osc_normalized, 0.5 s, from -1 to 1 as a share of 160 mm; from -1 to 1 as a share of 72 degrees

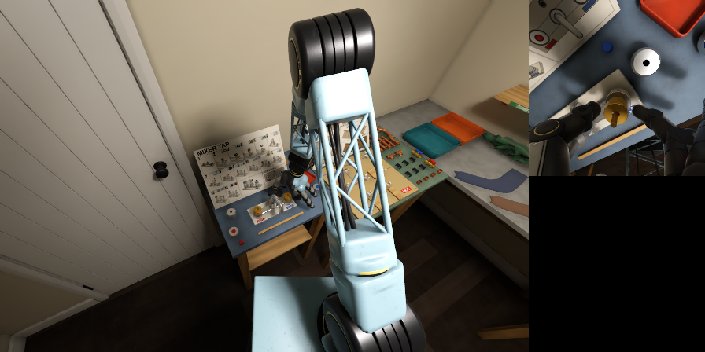R 591 100 65, 2 10 -99, -19 -98 -11, 49, tips 0 -37 176, 30 125 156, 0 35 178, -30 117 164. Base. Camera 17 205 907, 64 1 -77, 1 -100 0

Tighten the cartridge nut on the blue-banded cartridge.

[0.020, 0.008, 0.004, 0.035, 0.008, 0.732, 0.36, 0.000, 0.000, 0.000, 0.000, 0.000, 0.000, 0.000, 0.000, 0.000, 0.000, -0.012, 0.010, 0.000, 0.000, 0.000]
